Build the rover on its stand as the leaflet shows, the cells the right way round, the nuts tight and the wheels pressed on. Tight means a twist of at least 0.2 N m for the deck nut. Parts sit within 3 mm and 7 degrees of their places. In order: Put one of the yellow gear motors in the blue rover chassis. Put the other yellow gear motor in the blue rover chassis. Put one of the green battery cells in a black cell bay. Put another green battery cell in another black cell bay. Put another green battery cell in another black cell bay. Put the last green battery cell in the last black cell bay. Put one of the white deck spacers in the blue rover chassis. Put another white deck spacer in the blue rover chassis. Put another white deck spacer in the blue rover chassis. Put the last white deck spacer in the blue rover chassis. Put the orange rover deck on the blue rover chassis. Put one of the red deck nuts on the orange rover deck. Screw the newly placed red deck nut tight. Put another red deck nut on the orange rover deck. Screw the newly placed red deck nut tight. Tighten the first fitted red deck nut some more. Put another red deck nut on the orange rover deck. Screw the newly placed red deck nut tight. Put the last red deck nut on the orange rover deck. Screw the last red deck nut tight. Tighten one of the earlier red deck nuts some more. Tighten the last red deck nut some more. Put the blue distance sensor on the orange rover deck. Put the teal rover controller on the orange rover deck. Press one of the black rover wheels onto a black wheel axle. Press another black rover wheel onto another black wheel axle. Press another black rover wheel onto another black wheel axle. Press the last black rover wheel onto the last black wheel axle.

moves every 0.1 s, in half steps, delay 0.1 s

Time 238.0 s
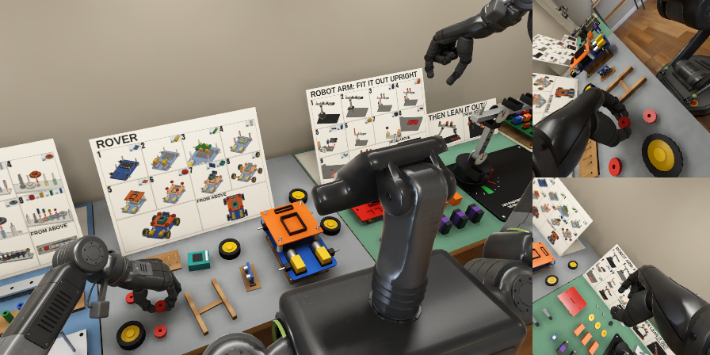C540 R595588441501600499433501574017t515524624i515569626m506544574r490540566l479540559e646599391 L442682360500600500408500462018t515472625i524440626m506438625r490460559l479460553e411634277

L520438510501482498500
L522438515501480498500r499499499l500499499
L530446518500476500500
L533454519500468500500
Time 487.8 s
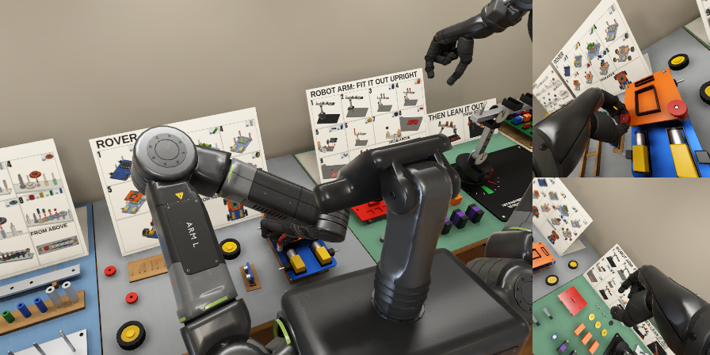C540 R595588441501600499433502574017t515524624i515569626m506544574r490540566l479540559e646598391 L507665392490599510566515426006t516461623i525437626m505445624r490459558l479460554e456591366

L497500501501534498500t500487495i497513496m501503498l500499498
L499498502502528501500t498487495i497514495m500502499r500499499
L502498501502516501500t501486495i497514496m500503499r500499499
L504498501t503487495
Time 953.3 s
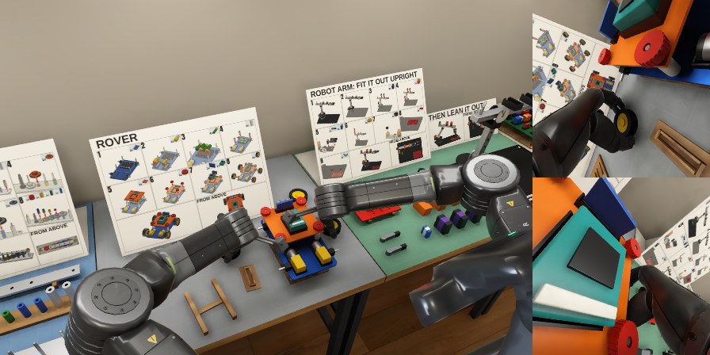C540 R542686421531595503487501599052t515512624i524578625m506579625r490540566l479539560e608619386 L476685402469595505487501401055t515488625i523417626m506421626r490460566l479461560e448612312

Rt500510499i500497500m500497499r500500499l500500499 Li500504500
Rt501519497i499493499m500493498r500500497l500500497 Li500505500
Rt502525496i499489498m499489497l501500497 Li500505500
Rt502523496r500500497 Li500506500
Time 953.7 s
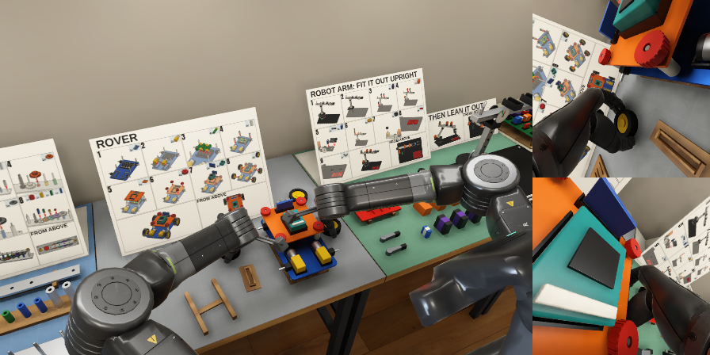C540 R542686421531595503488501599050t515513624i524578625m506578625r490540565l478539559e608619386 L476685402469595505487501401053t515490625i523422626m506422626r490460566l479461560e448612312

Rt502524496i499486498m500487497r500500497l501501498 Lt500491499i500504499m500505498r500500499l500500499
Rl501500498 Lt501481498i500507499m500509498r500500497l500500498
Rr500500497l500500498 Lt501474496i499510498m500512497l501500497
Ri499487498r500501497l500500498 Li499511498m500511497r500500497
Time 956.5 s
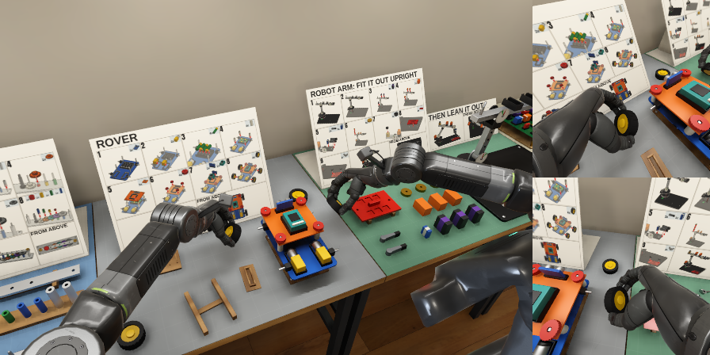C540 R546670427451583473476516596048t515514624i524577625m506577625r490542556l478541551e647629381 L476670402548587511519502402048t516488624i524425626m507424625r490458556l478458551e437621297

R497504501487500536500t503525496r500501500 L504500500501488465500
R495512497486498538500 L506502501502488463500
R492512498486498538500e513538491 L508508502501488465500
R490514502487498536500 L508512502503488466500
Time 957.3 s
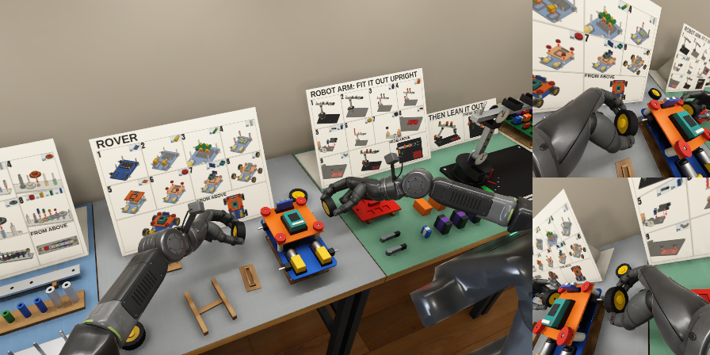C540 R542673427420545461466519592048t516514625i524577625m506577625r490543556l478541551e653645377 L479672404580555523533491406048t516488624i524425626m507424625r490458556l478458551e435634292

R487508496491498527500 L510510503501488465500
R484506497495500515500 L512510503502488468500
R483502494498500508500 L513510502501490476500
R485500495 L514506502502494487500
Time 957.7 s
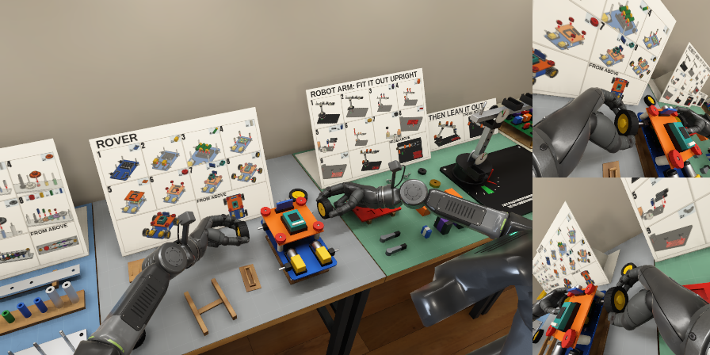C540 R539675427414530458462518591048t516514625i524577625m506577625r490543556l478541551e652655375 L481674405588536530538484409048t517488625i524425626m507425625r490457556l478458551e435642291

R487498494 L515500505501498494500
R491498496 L517500506
R495498496 L515498505
L513496502t500475496
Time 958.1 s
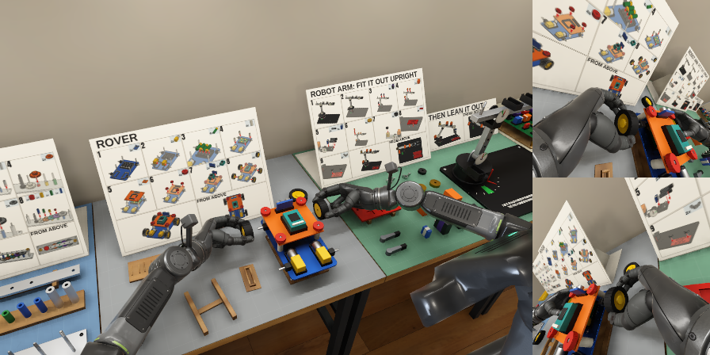C540 R537675426414529458462518591048t516514625i524577625m506577625r490543556l478541551e650656376 L484675406589532531538482409048t517488625i524425626m507425625r490457556l478458551e435645292

hold
hold
hold
hold
hold
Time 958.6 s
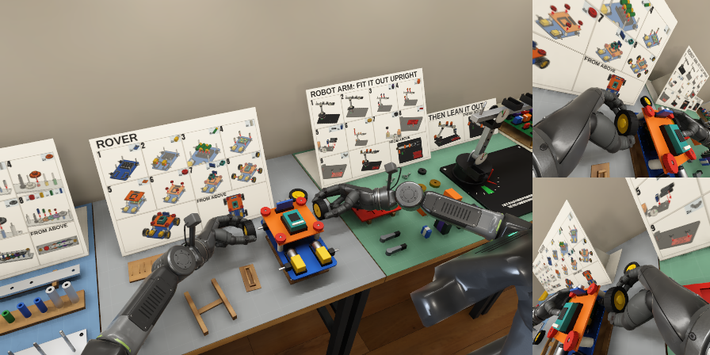C540 R537675426414529458462518591048t516514625i524577625m506577625r490543556l478541551e650656376 L485675406589532531538482409048t516488625i524425626m507425625r490457556l478458551e436644292

L501498498
R500498496
R498496495 L505500498
R496496494 L507500499
R495496496 L509498500501500498500
R494498495 L506498501
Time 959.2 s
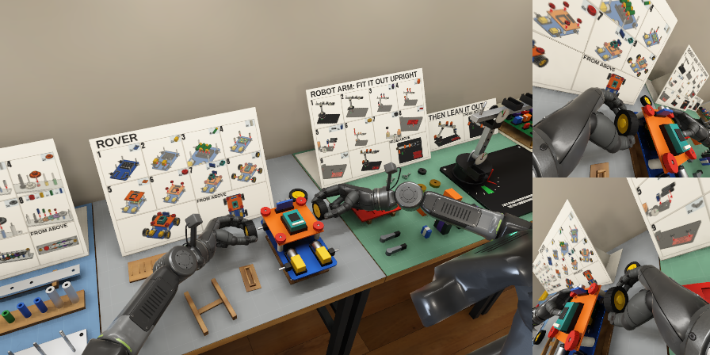C540 R536675426414529458462518591048t516514625i524577625m506577625r490543556l478541551e650656376 L486675406589532531538482409048t516488625i524425626m507425625r490457556l478458551e436644293

R494496495 L506498501
R494496495 L506498501
R495496493 L507498499503500499500
R495498493
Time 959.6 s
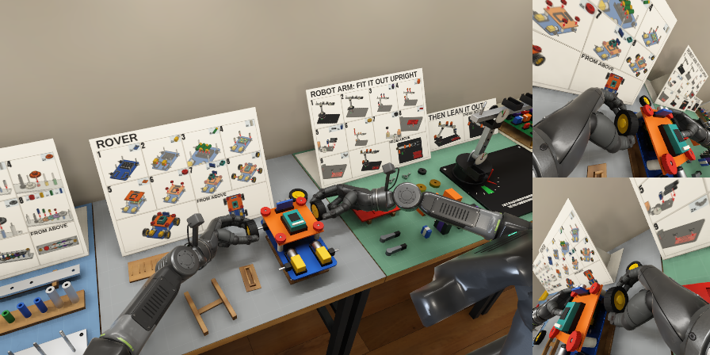C540 R535675425414529458462518591048t516514625i524577625m506577625r490543556l478541551e650655376 L487675407589532531538482409048t516488625i524425626m507425625r490457556l478458551e436645293

hold
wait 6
R499498497 L503496499
R497498496
L504496500
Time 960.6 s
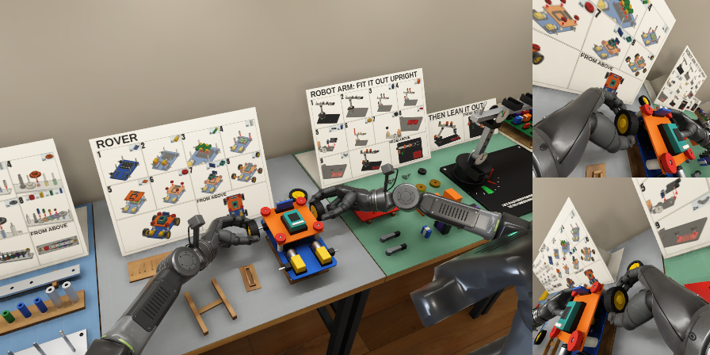C540 R534675424414529458462518591048t516514625i524577625m506577625r490543556l478541551e649655376 L487675407590531532538483409048t516488625i524425626m507425625r490457556l478458551e436645293

hold
R499498497 L502496501
L502496501
hold
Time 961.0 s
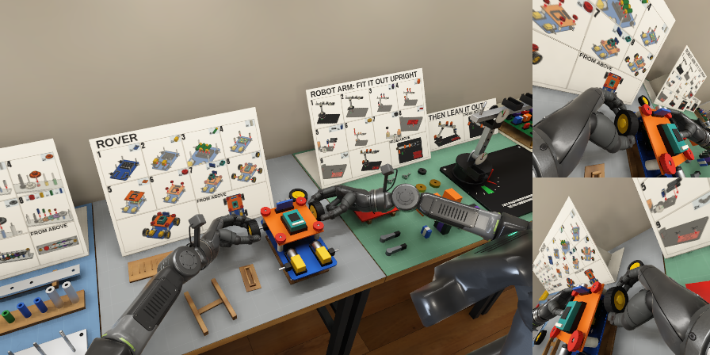C540 R534675424414529458462518591048t516514625i524577625m506577625r490543556l478541551e649655376 L488675407590531532538483409048t516488625i524425626m507425625r490457556l478458551e436645294

hold
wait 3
L503498499
R499498497 L504498500
R497498496
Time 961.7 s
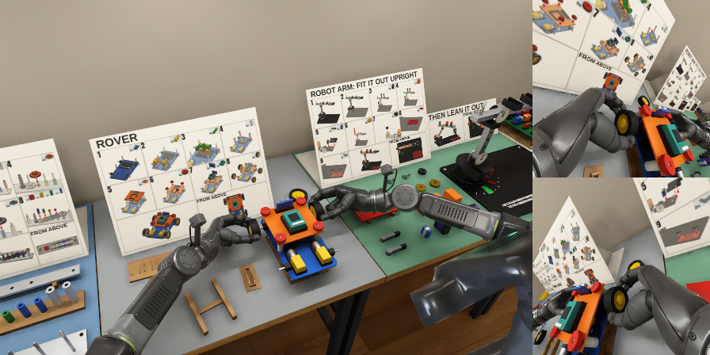C540 R534675424414529458462518591048t516514625i524577625m506577625r490543556l478541551e649655376 L488675407590531532538483409048t516488625i524425626m507425625r490457556l478458551e436645294

R495496496 L504496500
R495496496 L504498500
R495496496 L506498501
R495496497e496494505 L506498501
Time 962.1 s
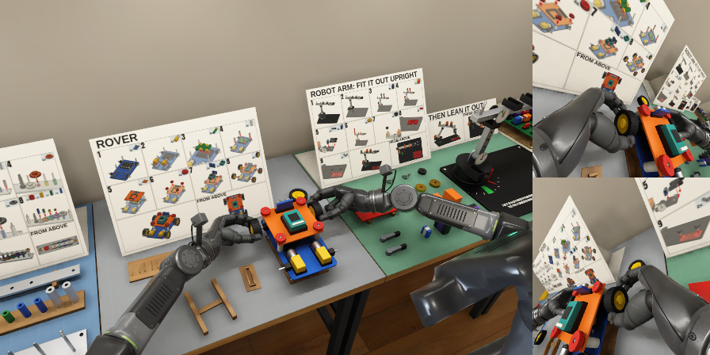C540 R533675424414529458462518591048t516514625i524577625m506577625r490543556l478541551e649655377 L489675408590531532538483409048t516488625i524425626m507425625r490457556l478458551e437645294

R495496497 L505498498
R495496497 L507498499
R497496496t501525496i498487498m500489498 L506498501
R497496496 L506498501
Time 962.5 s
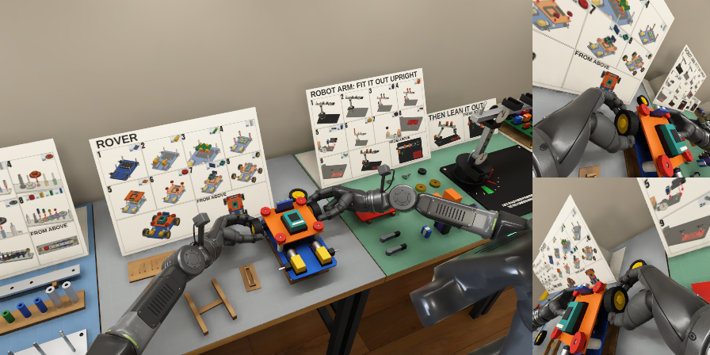C540 R532675424414529458462518591048t516514625i524577625m506577625r490543556l478541551e648654377 L490675408590531532538483409048t516488625i524425626m507425625r490457556l478458551e437645295

hold
R499496497 L503498499
hold
hold
hold
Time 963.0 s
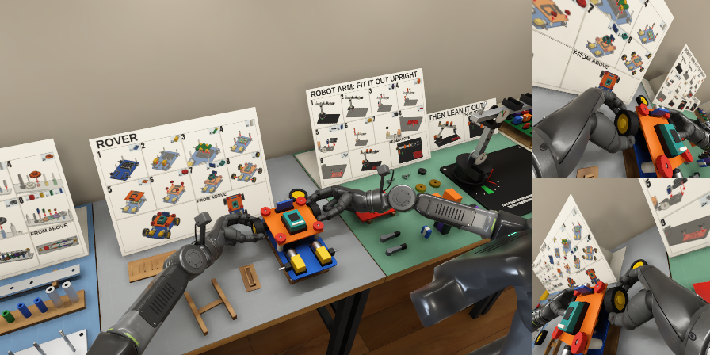C540 R531674423414529458462518591048t515514625i524577625m506577626r490543556l478541551e648654377 L491675408590531532538483409048t516488625i524425626m507425625r490457556l478458551e437645296

Rt503524495
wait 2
R499498497
R497500496499500502500 L503498499
L504498500
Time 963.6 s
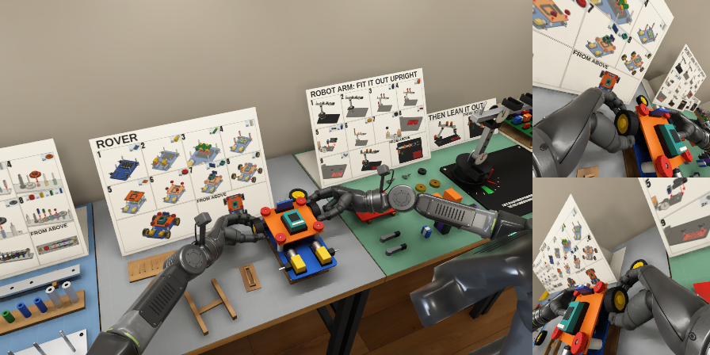C540 R531675423414529458462518591048t515514624i524577625m506577626r490543556l478541551e648654377 L491675408590531532538483409048t516488625i524425626m507425625r490457556l478458551e437645296

R496500498
R496498498 L504498502
R497498496 L504498502
hold
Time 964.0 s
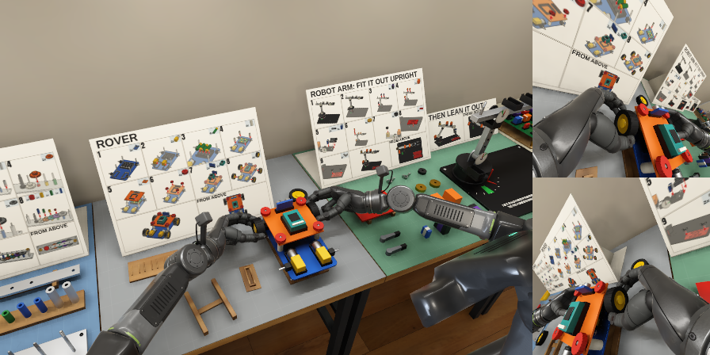C540 R531675423414528458462518591048t515514624i524577625m506577626r490543556l478541551e647654378 L491675409590531532538483409048t516488625i524425626m507425625r490457556l478458551e437645296

L503498499
hold
R499498497
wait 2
R499498497 L504498502
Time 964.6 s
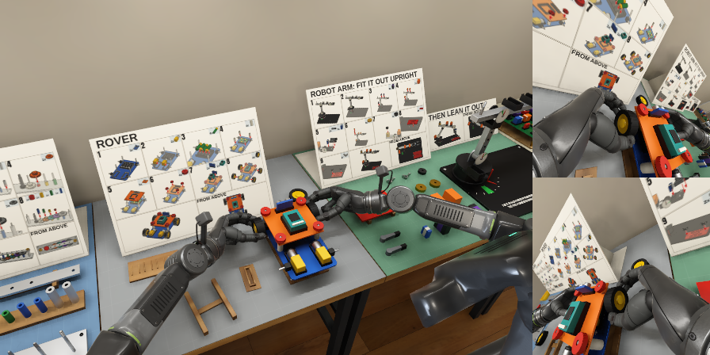C540 R530675423414528458462518591048t516514624i524577625m506577626r490543556l478541551e647654378 L491675409590531532538483409048t516488625i524425626m507425625r490457556l478458551e437644296

R497498496 L505498503
R495498496 L506498501
hold
R494498495 L506500501
L508500502
R492498494
L510498503
R489500495
R488500492
L510500503
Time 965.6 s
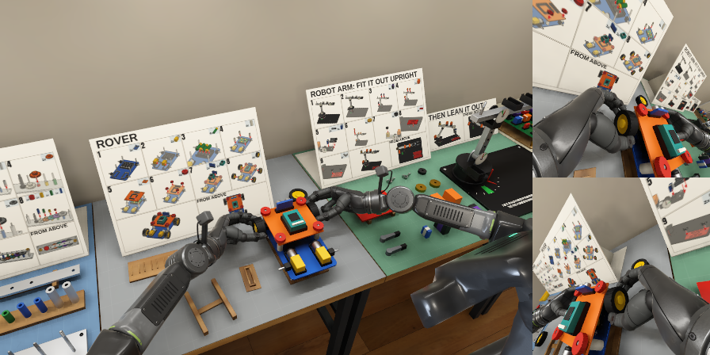C540 R530675423414528458462518591048t515513624i524576625m506576625r490543556l478541551e647654378 L491675409590531532538483409048t516488625i524425626m506425625r490457556l478458551e437644297

hold
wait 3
L511500501500500500500
hold
hold
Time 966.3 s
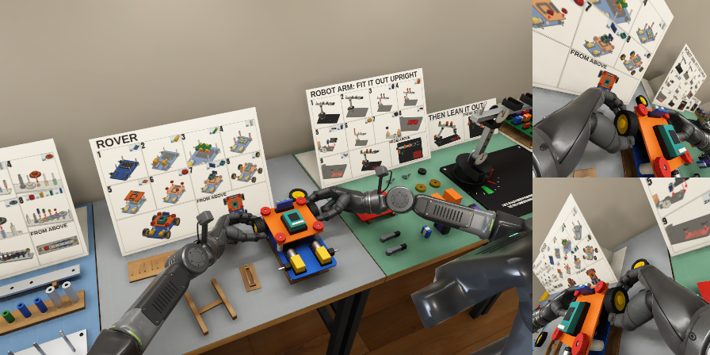C540 R530675423413528458462518591048t515513624i524576625m506576625r490543556l478541551e647654378 L491675409590531532538483409048t515488625i524426626m506425625r490457556l478458551e437644297

R490498493
L508500502
R493498492 L507500499
R495498493 L505500498
R496498494
hold
R498498495 L504498497
R499498497 L502498496t503474495i498511497m500510497
Rt503526496
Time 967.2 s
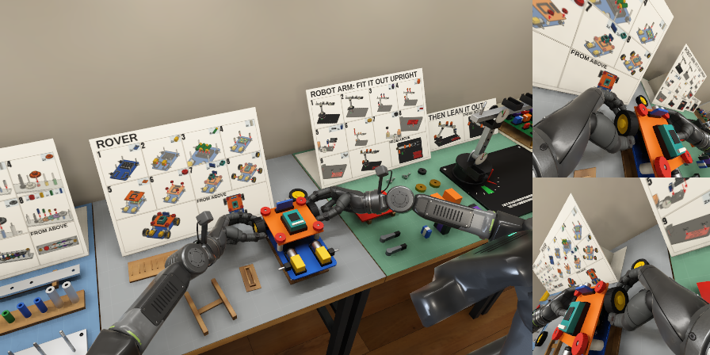C540 R530675423414528458462518591048t515513624i524576625m506576625r490543556l478541551e647654378 L491675409590531532538483409048t516488625i524425626m506425625r490457556l478458551e437644296

R501496498 L499498497
R504498497 L497498496
R503498499 L495498496
R503498499
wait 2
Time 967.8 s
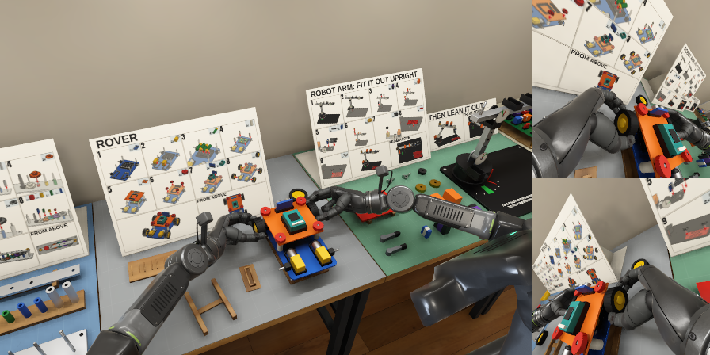C540 R531675423414528458462518591048t516514625i524577626m506576626r490543556l478541551e647655378 L491675409590531532538483409048t516487624i524424625m507424625r490457556l478458551e437644296

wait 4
R501496498 L499496497
R499496497 L501496498
Lt501476496i498513498m500513497
hold
hold
hold
R497496496
hold
hold
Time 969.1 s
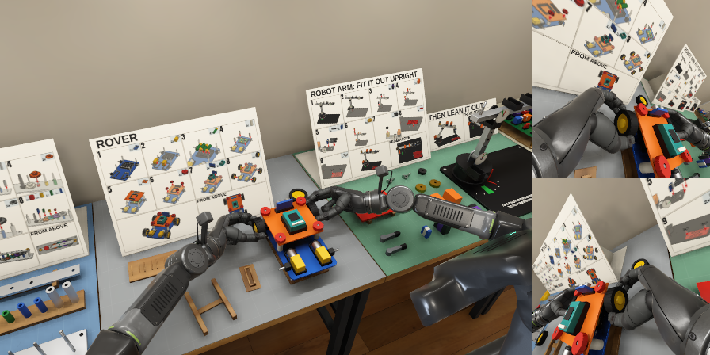C540 R530675423414528458462518591048t516514625i524577626m506576626r490543556l478541551e647654378 L491675409590531532538483409048t516487624i523424625m507424625r490457556l478458551e437644296

hold
Rt501513499i499494499m500494499 Lt501487498i499506499m500506498
Rt501500500i500499500m500499500 Lt500499500i500500501m500501500
Rt500499500i500501500m500501500 Lt500501500i500499500m500499500
Rt500499500i500502500m500502500 Lt500501500i500498500m500498500
Rt500499500i500502500m500502500 L504498497t500501500i500498499m500498500
Rt500498500i500503500m500502500 Lt500502500i500497500m500497500
Rt500493500i500508500m500509500r500498503l500499503 Lt500507500i500491500m500491500r500501502l500502503
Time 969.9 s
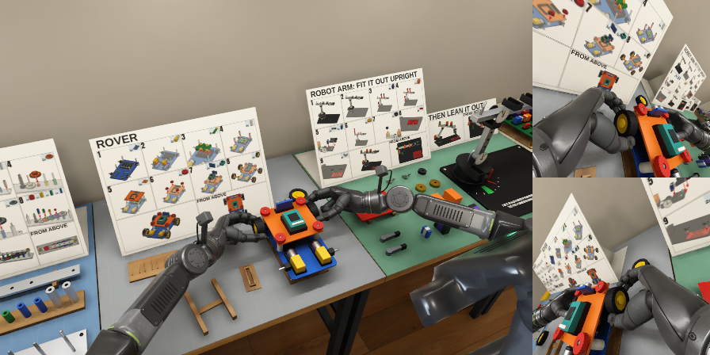C540 R530674423414528458462518591053t515511625i524579626m506580626r490543556l478541551e647654378 L491675409590531532538483409053t515490624i524422625m507421626r490457556l478458551e437644296

Rt500491500i500511500m500512499r500499503 Lt500509500i500488500m500488500r500502506l500501503
R501498498t500493500r500498507l501498506 Lt500506500r500501505l501502506
Rm500504500l501499504 Lt500502500r500501503l500500504
Rm500501500r500500504l501500502 Lr500500502l500500503
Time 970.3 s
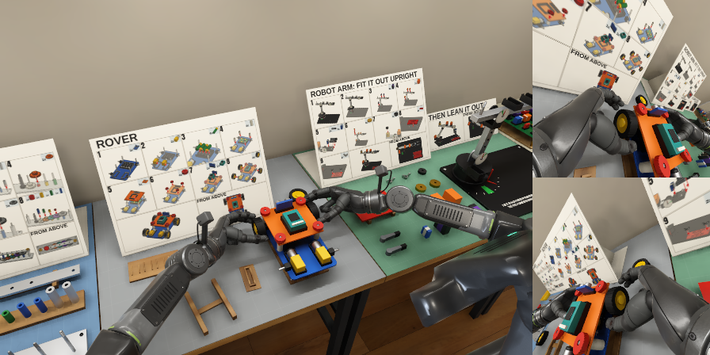C540 R530675423414528458462518591073t515503625i524590626m506591625r490541561l478540555e647654378 L492675409590531532538483409073t515498624i524410625m507410626r490459561l478460555e437644296

Rr500500502l500500502 Lr500500502l500500502
Rt500501500r500500502 Lm499500500r500500502
Lr500500502
Rl500500502 Lr500500502l500500501
Rr500499501
Lr500500502
Lr500501501l501501501
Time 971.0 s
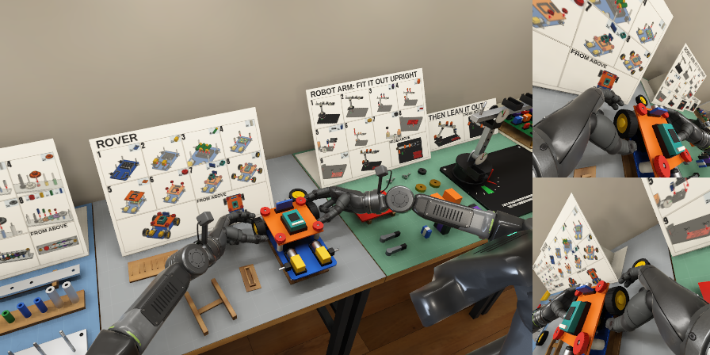C540 R530675423414528458462518591073t515503625i524591626m506591625r490540566l478539560e647654378 L492675409590531532538483409073t515497624i524409625m506409626r490459566l478460559e437644296

hold
R503498499 L499496497
R506496501 L495496497
R513494502 L489494495
R518490504 L483492490
R522488506 L477490487
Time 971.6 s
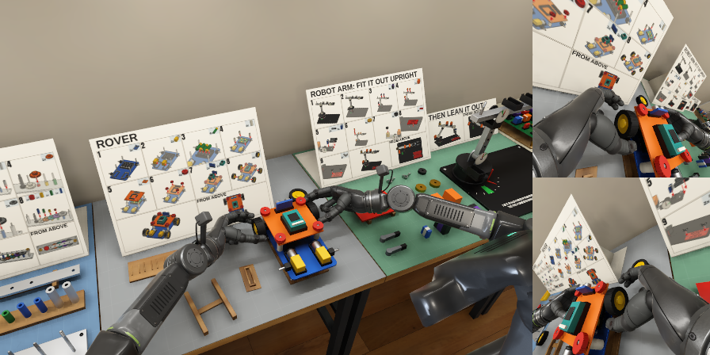C540 R531674423414528458462518591073t515503625i524591626m506591625r490540566l478539560e648654377 L491675408590531532538483409073t515497624i524409625m506409626r490460566l479461560e437644296

R523486507 L476488486
R519488507 L479490488
R512494503
hold
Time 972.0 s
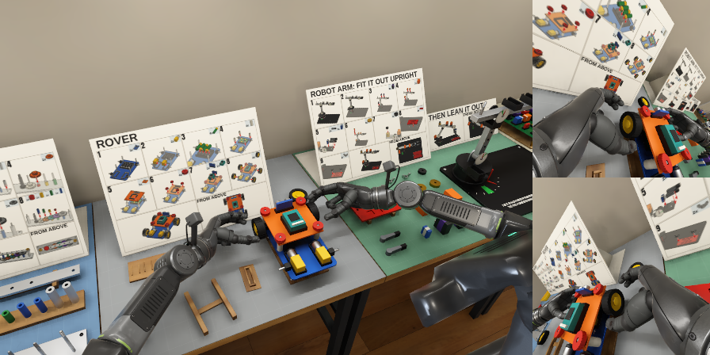C540 R535672425414528458462518591073t515503625i524591626m506591625r490540566l478539560e650654376 L486673406590531532538483409073t515497624i524409625m506409626r490460566l479461560e436645292

hold
hold
hold
R507490503505496494500 L489492490499502506500e495484496
R513486511511494487500 L478486481498504513500
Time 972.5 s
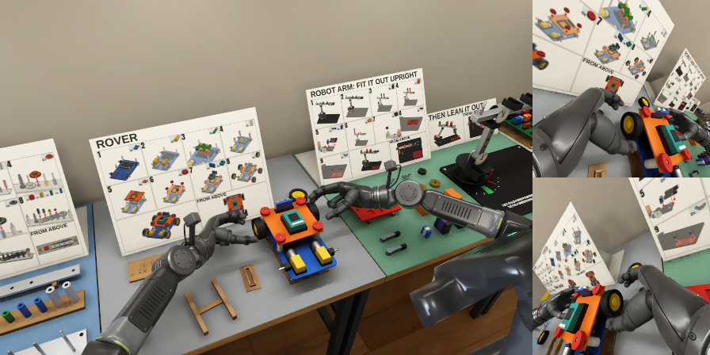C540 R536672425414528458462518591073t515503625i524591626m506591625r490540566l478539560e650654376 L486673406590531532538483409073t515497624i524409625m506409626r490460566l479461560e435645292

R514480518518490482500 L467480471498506523500
R508482520522488477500e484466515 L466480464497510530500
R506480520526486475500 L462478459497510534500
R506478520526488475500 L461478457496512536500
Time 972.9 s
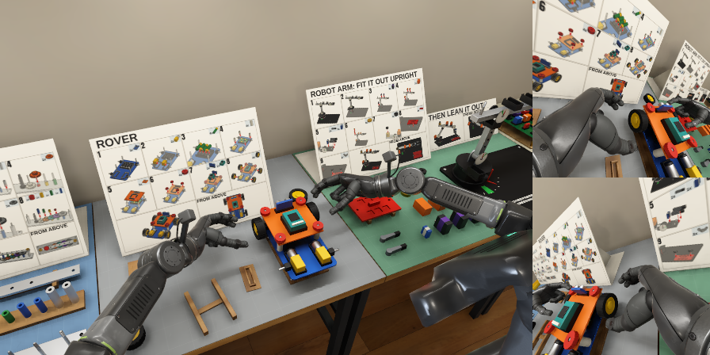C540 R538670429422544456457512590073t515503625i524591626m506591625r490540566l478539560e649650378 L479670400585546527536487408073t515497624i524409625m506409626r490460566l479461560e433638288

R506482516526488475500 L465478457496512536500
R507480517526488475500 L467476458496512536500
R507480517526486475500 L467474458497510534500
R507480519526486475500 L465474457497510534500e496466471
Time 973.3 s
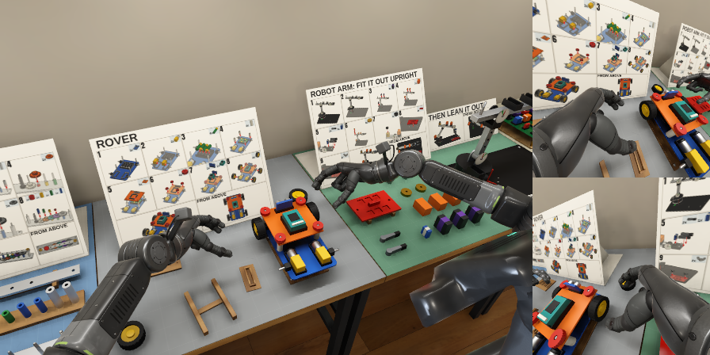C540 R540667433435564460451505587073t515503625i524591626m506591625r490540566l478539560e645643381 L472667392573565520531493405073t515497624i524409625m506409626r490460566l479461560e431631282

R504480515526486475500 L465476457497512534500
R504480515526486475500 L465476457496512536500
R501482516526486475500 L465478457496512536500
R498486517525488476500 L467478458496510536500
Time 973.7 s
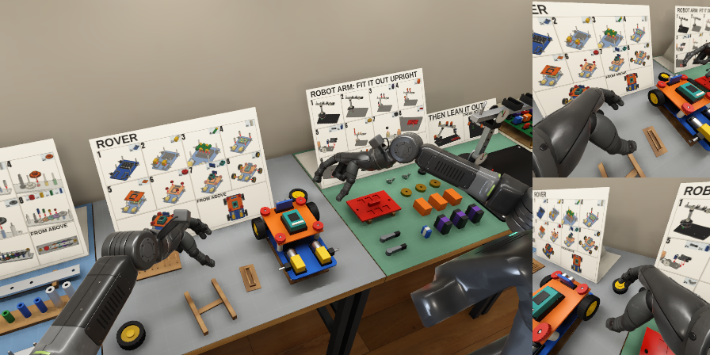C540 R541665436451580466443500582073t515503625i524591626m506591625r490540566l478539560e641637383 L464663383557581513526498403073t515497624i524409625m506409626r490460566l479461560e431625276

R493490514525488476500 L467482458497510534500
R489492514526488475500 L467486458497510534500
R481496513526486475500e457470511 L467494458498510532500
R476500513526486475500 L467500458496510531500
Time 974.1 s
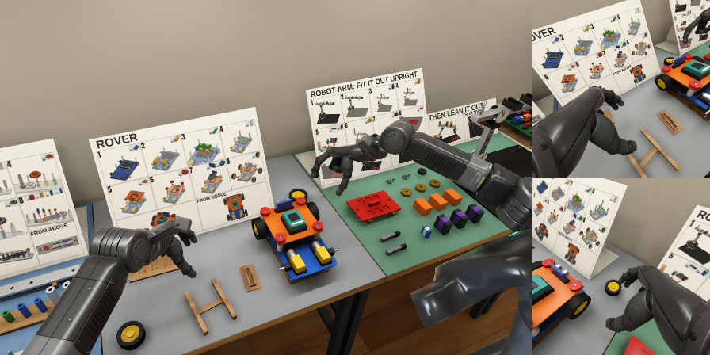C540 R540664440468592477436497577073t515503625i524591626m506591625r490540566l478539560e635633385 L456661375537592509519501402073t515497624i524409625m506409626r490460566l479461560e430622270

R472502511526486475500 L468504456496510531500
R471504510526488475500 L467502458497510530500
R471504510526488475500 L468504456497510530500
R472504508526488475500 L468506456497510530500
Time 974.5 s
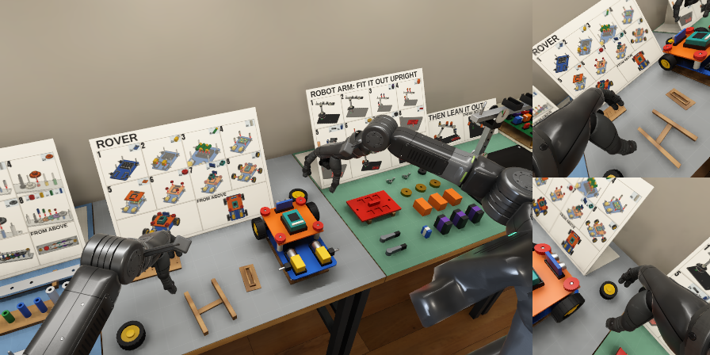C540 R535665443486599491428496570073t515503625i524591626m506591625r490540566l478539560e626628387 L449662367518598505512503401073t515497624i524409625m506409626r490460566l479461560e430623263

R472504508525486476500 L468508456497510530500
R472504511525486476500 L468508456497510530500
R472504513526486475500 L467508458496508531500
R473506514526488475500 L467510458496508531500
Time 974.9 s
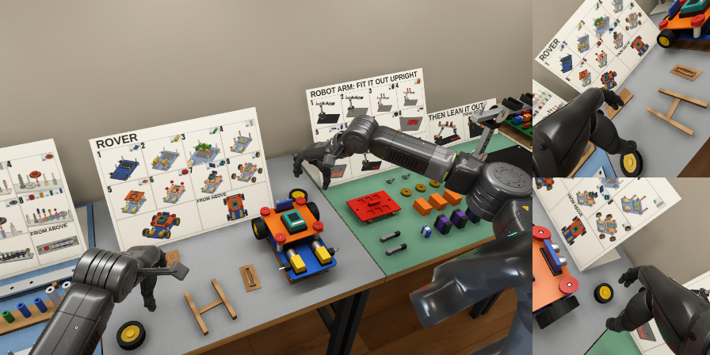C540 R530667447503600507422498562073t515503625i524591626m506591625r490540566l478539560e616625387 L441664358498600503505503400073t515497624i524409625m506409626r490460566l479461560e430624256

R475508510525488476500 L467510458497508530500
R477512507524488478500 L467512458497510530500
R481516502516492485500e469496496 L473512463498510528500
R487522500 L478514467497508525500
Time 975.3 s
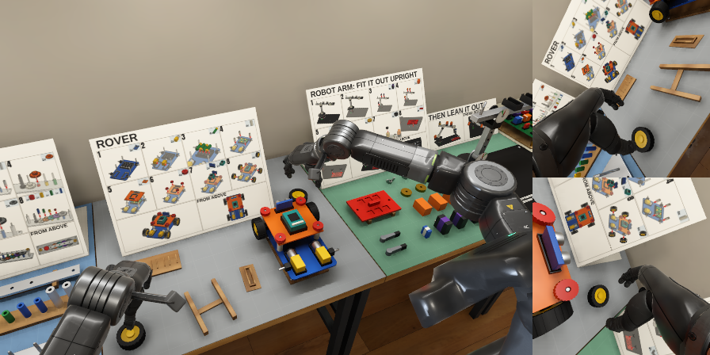C540 R526668449516596522417501556073t515503625i524591626m506591625r490540566l478539560e607623387 L434666351481598501500501400073t515497624i524409625m506409626r490460566l479461560e431627249

R491526500 L483518474498504517500
R494528499 L487522481
R496522500 L491526487
R497514501 L494524490
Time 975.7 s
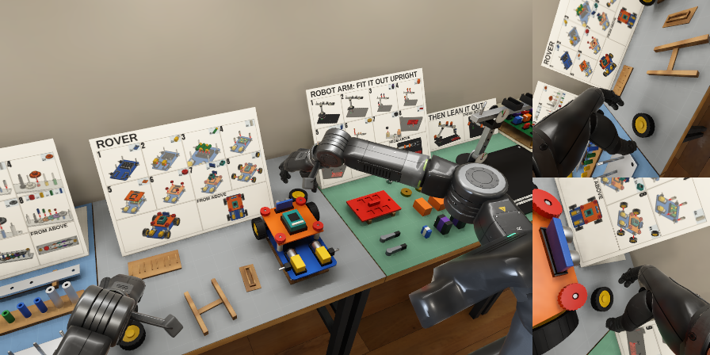C540 R523674450519595525417502555073t515503625i524591626m506591625r490540566l478539560e604625387 L430671346469595501496500400073t515497624i524409625m506409626r490460566l479461560e432629244

R500506500 L495520493
L496512494
L499504497
hold
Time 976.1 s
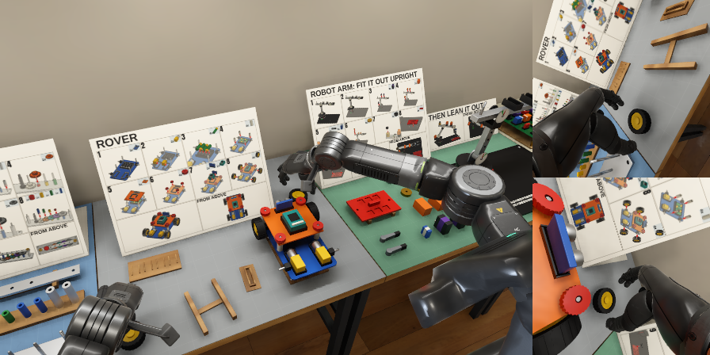C540 R523676450519595525416502555073t515503625i524591626m506591625r490540566l478539560e603626387 L428675344469595501496500400073t515497624i524409625m506409626r490460566l479461560e432630242

hold
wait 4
R504498500 L504496500
hold
hold
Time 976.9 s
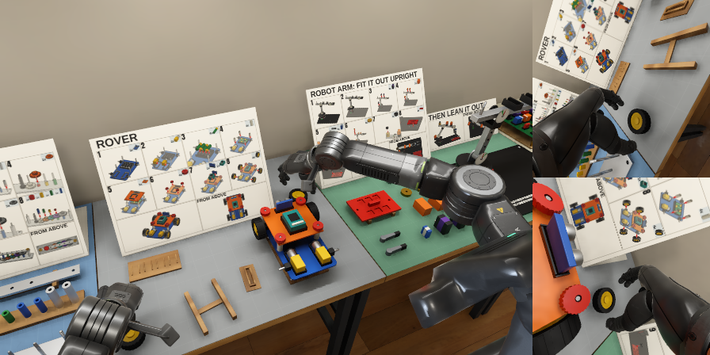C540 R523676450519595525417502555073t515503625i524591626m506591625r490540566l478539560e603626387 L428675345469595501496500400073t515497624i524409625m506409626r490460566l479461560e432630242

hold
R504502497 L503502499
R504508497 L503506499
R504516497502498501500 L504516500
R503522499 L506524501500502500500
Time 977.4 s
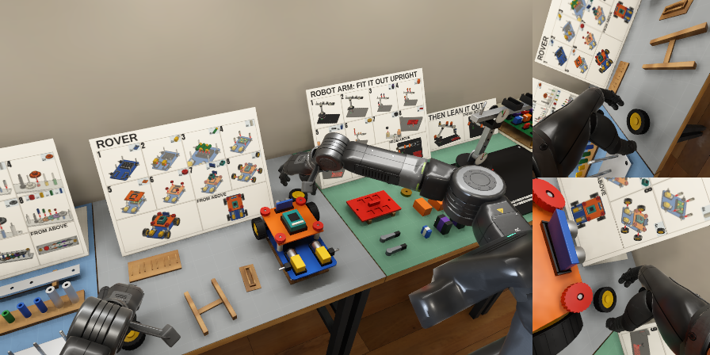C540 R523677450519595525417502555073t515503625i524591626m506591625r490540566l478539560e603626387 L428676345469595501496500400073t515497624i524409625m506409626r490460566l479461560e432630242

R501524498 L507528499
R501524498 L505524498
R501520498 L504518497
R501516498 L503514499
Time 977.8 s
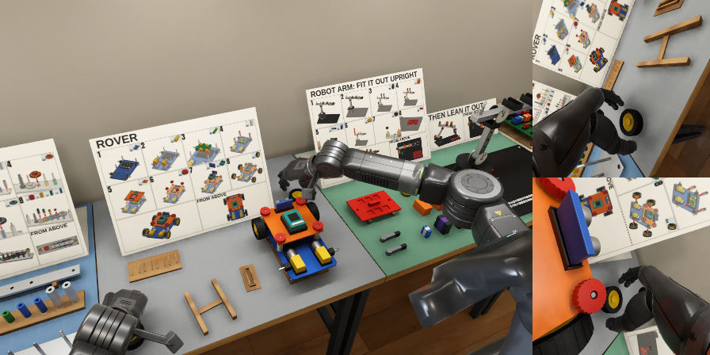C540 R523682450518595526416501554073t515503625i524591626m506591625r490540566l478539560e604629387 L429681345469595501495500400073t515497624i524409625m506409626r490460566l479461560e432631242

R501512498 L504510500
R501510498 L502506501
R503508499 L502504501
R503506499 L503506499
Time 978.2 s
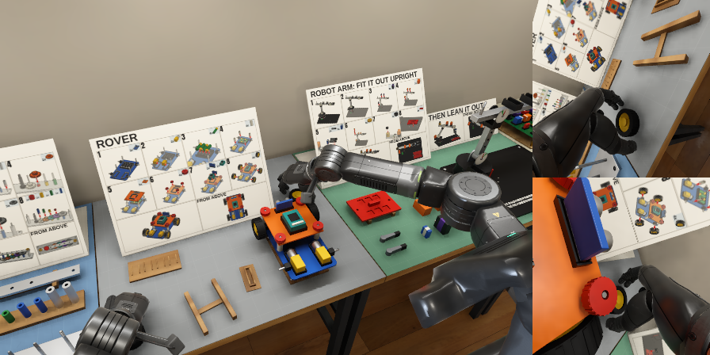C540 R523685450518595526416501554073t515503625i524591626m506591625r490540566l478539560e603631387 L429684345469595501495500400073t515497624i524409625m506409626r490460566l479461560e432631242

R504504497
R504502497 L503502499
L503500499
R503500499
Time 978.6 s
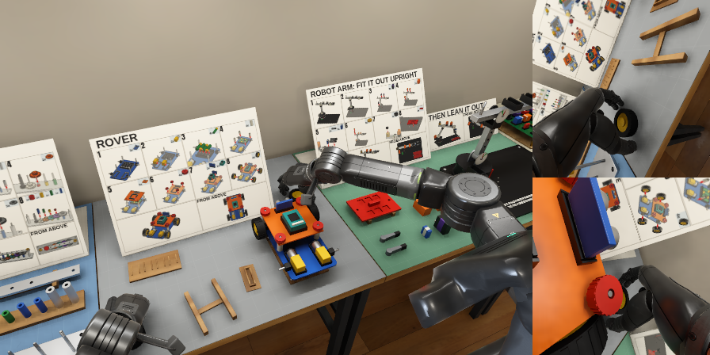C540 R523686450518595526416501554073t515503625i524591626m506591625r490540566l478539560e604631387 L429685345469595501495500400073t515497624i524409625m506409626r490460566l479461560e432631242

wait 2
Rt500504500i500496500m500495500 Lt500495500i500505500m500505500
hold
Rm500495500 Lt500495500i500505500m500505500
Rt500504500i500495500m500495500 Lt500495500i500505500m500505500
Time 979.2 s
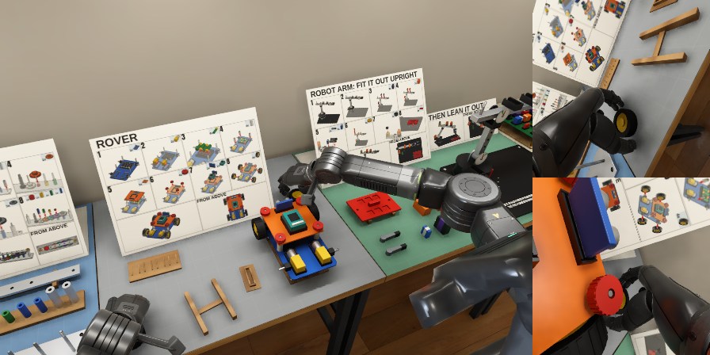C540 R523686450518595526416501554068t515506625i523590625m506588625r490540566l478539560e604632387 L429685345469595502495500400067t515494624i523412625m506413626r490460566l479461560e432631242

Rm500495500 Lt500496500i500505500m500505500
Rt500503500i500495500m500495500 Lt500496500i500505500m500505500
Rt500503500i500495500m500495500 Lt500496500i500505500m500505500
Rt500504500i500495500m500495500 Lt499496500i500505500m500505500
